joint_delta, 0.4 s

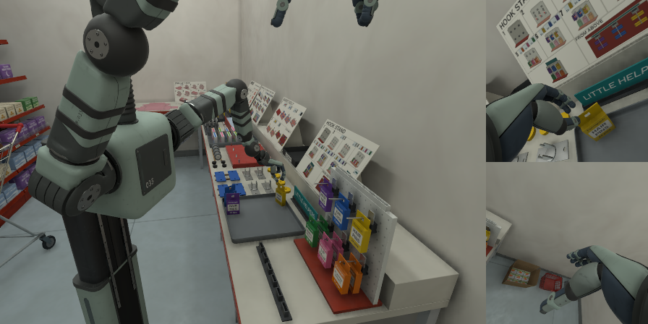R joints 154 -2 -1 24 29 -93 -27, 526 -212 1554, 0 0 -100, 100 0 0, 81, tips 13 -10 103, 18 89 104, 3 89 105, -11 90 102. L joints 132 53 -46 98 -35 24 -15, 369 606 944, 26 -8 -96, -70 -70 -13, 15, tips 12 -26 104, 20 -53 105, 5 -53 105, -8 -34 55. Torso joints 840. Base. Camera 545 -596 1523, -26 89 -38, 96 28 0

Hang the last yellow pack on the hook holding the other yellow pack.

R501501500501501501499500 L451537557469514512489503t500502500i500498500m500498500r500500500
